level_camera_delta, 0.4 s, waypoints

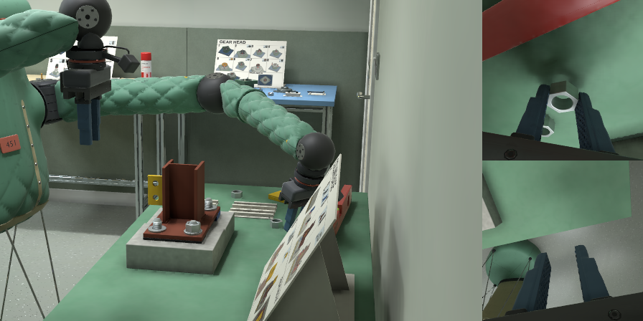R -263 267 1222, 0 100 0, -15 0 -99, 28. L 139 571 1630, -18 95 25, -80 0 -59, 29. Camera 602, 0 24 97, 100 -2 0

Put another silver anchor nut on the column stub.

R500500500 L492463495500500500471
